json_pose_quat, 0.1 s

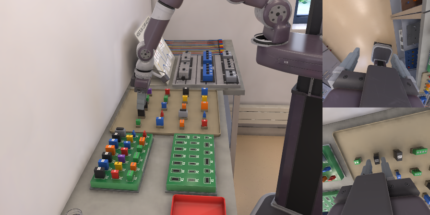R 348 -580 67, 7 -12 -99, -87 -49 0, 30. L 523 195 194, 0 0 -100, 0 -100 0, 94. Base. Camera 1205 176 644, -70 -54 -46, -59 81 -4
{"right": {"position": [0.348, -0.580, 0.067], "rotation": [0.036, 0.861, -0.503, 0.061], "gripper": 0.030}, "left": {"position": [0.523, 0.195, 0.194], "rotation": [0.001, -1.000, 0.000, 0.001], "gripper": 0.094}, "base": [0.000, 0.000, 0.000]}

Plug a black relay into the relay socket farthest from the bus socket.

{"right": {"position": [0.348, -0.581, 0.067]}, "base": [0.000, 0.000, 0.001]}
